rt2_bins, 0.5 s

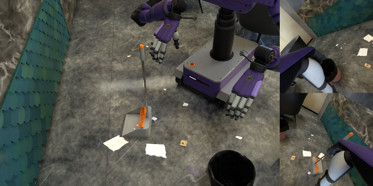R 659 -66 652, 0 0 -100, 100 0 0, 168, tips 26 -18 216, 37 182 218, 7 183 219, -22 184 213, -49 181 180. L 738 541 592, 0 0 -100, -100 0 0, 168, tips 26 18 216, 37 -182 218, 7 -183 219, -22 -184 213, -49 -181 180. Camera 2017 1058 1975, -49 -53 -69, -68 73 -8

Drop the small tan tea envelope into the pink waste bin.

0 128 128 128 128 128 128 0 128 128 128 128 128 128 128 128 128 128 128 128 128 128 128 128 128 128 128 128 128 34 128 128 128 122 128 127 129 190 107 129 186 119 130 159 137
